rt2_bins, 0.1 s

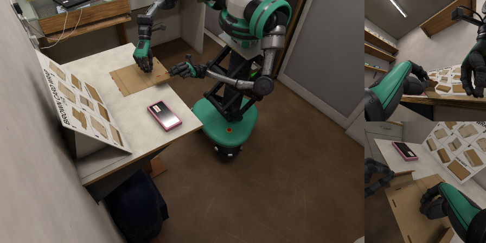R 608 16 969, -13 20 -97, 82 58 1, 7, tips 15 36 125, 23 58 125, 6 58 125, -10 40 66, -21 39 60. L 549 128 987, 100 2 -7, -6 -42 -91, 0, tips 17 -50 121, 22 -63 125, 5 -59 123, -10 -43 55, -22 -42 51. Base. Camera 952 918 1694, -32 -56 -77, -86 51 -1

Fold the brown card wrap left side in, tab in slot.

0 128 128 128 128 128 128 203 128 128 128 128 128 128 128 128 128 128 128 128 128 128 128 129 122 129 162 124 126 255 127 128 128 128 128 128 128 128 129 128 128 128 128 128 128 128 128 128
